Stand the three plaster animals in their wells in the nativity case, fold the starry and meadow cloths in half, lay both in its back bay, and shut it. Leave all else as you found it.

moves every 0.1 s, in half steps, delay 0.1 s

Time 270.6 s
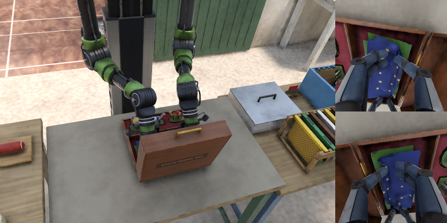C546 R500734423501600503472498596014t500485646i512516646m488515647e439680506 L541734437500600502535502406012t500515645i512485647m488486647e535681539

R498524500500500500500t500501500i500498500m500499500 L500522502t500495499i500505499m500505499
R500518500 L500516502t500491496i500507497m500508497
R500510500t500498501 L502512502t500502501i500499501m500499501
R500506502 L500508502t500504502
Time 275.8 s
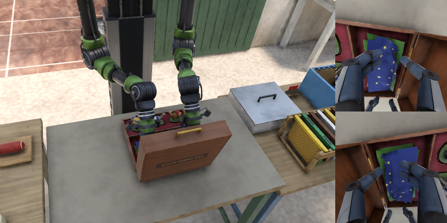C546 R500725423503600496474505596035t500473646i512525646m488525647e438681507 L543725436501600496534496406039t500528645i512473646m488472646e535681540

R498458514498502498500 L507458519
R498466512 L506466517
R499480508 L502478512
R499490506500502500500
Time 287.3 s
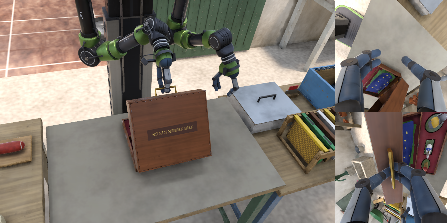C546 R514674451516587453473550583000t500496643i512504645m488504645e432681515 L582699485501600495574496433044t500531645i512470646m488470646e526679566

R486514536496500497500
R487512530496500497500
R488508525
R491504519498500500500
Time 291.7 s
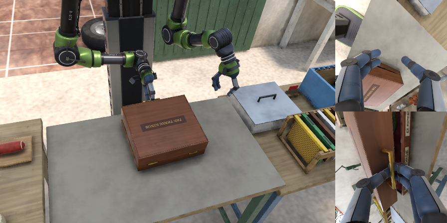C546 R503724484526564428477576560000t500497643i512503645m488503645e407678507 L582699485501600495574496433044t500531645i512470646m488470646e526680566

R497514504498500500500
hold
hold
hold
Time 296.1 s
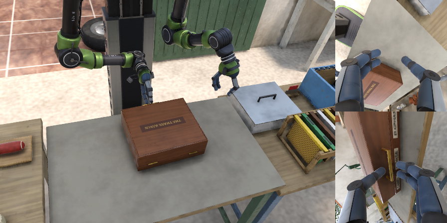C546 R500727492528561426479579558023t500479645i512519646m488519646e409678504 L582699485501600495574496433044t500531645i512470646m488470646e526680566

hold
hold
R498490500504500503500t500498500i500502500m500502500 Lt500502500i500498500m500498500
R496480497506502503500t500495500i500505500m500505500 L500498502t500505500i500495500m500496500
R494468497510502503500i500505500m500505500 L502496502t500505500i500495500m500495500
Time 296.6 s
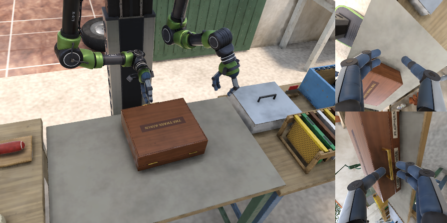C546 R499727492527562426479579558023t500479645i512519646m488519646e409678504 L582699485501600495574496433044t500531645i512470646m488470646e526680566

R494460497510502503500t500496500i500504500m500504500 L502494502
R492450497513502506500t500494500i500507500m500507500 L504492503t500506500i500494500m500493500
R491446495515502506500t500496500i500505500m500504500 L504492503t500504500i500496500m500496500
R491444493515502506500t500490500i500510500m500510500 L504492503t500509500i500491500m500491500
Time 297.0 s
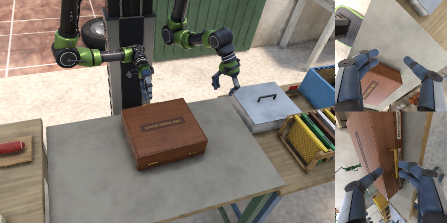C546 R498720491525567430477574563034t500474645i512525646m488525646e406677503 L582699485501600495574496433055t500537645i512465646m488464646e526680565

R492444489517502507500t500496500i500504500m500504500 L504492501t500504500i500496500m500496500
R491446482517502507500t500489500i500510500m500511500 L504490503500498500500t500510500i500489500m500489500
R491446478518502505500t500496500i500504500m500504500 L506490503t500503500i500496500m500497500
R492448473518502505500t500489500i500511500m500511500 L505490505500496500500t500510500i500489500m500489500
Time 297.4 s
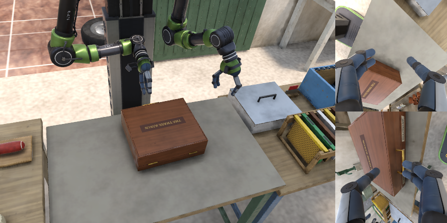C546 R497711490521575437475566571050t500466645i512533647m488533646e402676504 L583697485502600495575496434070t500544645i512457647m488457647e526680564

R497446469518500505500t500497500i500504500m500504500 L505490505500496500500t500503500i500497500m500497500
R497448467519500505500t500490500i500511500m500511500 L507490507500496500500t500511500i500489500m500489500
R497448467519502505500t500497500i500504500m500504500 L507490507500496500500t500504500i500497500m500497500
R495448467519504505500t500489500i500511500m500511500 L509490505500494500500t500511500i500489500m500489500
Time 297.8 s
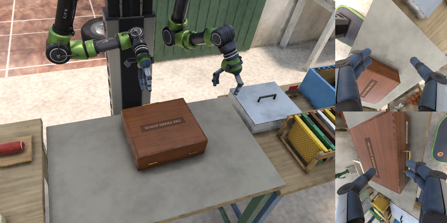C546 R496702485518583446474556578067t500458646i512541647m488541647e398675508 L584696486502600495576496435086t500552646i512449647m488449647e527680563

R493448467521504505500t500496500i500503500m500503500 L508490503500494500500t500504500i500496500m500496500
R492450471521504505500t500489500i500511500m500511500 L510492503500494500500t500511500i500489500m500489500
R494456473520504503500t500496500i500504500m500504500 L508492503500494500500t500504500i500496500m500496500
R495464479514502502500t500489500i500511500m500511500 L507492505500494500500t500511500i500489500m500489500
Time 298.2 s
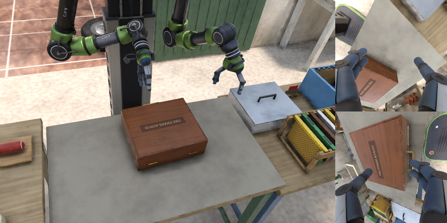C546 R495694479514590458474544586083t500449646i512549647m488549647e400676515 L586694486502600495578496438104t500561646i512440647m488440647e527680562

R496474483510502501500t500484500i500516500m500516500 Li500490500m500491500
Rt500481500i500516501m500515501 L502496502t500508500i500491499m500491499
Ri500510500 Lt500505500
Rt500493499i500507499m500508499 Lm500498500
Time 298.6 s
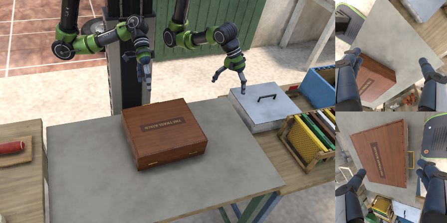C546 R494689476512593464474538589118t500432646i512567647m488566647e404677518 L587693487502600495580496440126t500572646i512428647m488428647e528680561

R498498502500500500500m500505499 L500498502i500499500
Rt500499500i500504499
hold
hold
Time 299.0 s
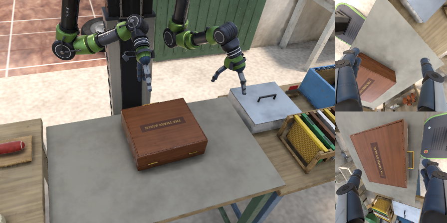C546 R494688476512593465474537589126t500425645i512573647m488573647e404677518 L587693487502600495580496440126t500575646i512426646m488426647e528680561

hold
hold
hold
hold
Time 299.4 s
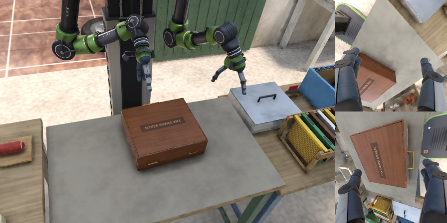C546 R494688476512593465474537589126t500425646i512574646m488574647e404677518 L587693487502600495580496440126t500575646i512426646m488426647e528680561

hold
hold
hold
hold
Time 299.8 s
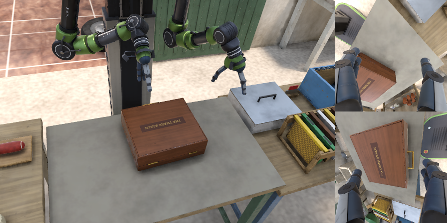C546 R494688476512593465474537589126t500425646i512574646m488574647e404677518 L587693487502600495580496440126t500575646i512426646m488426647e528680561

done
